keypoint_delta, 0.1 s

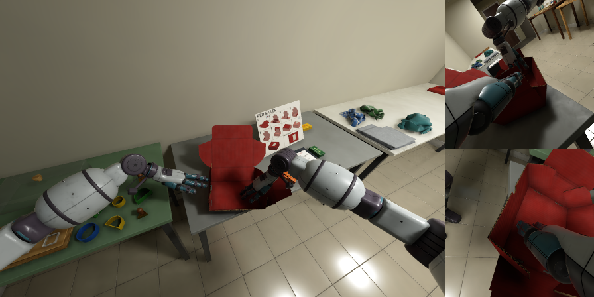R 228 693 406, 39 92 -4, -91 39 11, 35, tips 72 128 92, 38 177 119, 6 189 126. L -193 624 386, 14 99 3, -97 14 -19, 33, tips 72 -128 92, 37 -174 124, 6 -190 126. Base. Head 0 42. Camera 1515, 0 67 74, 100 0 0

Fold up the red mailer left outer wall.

R498510500497497498526490493t500500500m502492509 L514501510495501499505499497t500500500i500497495m500500500 B500500500
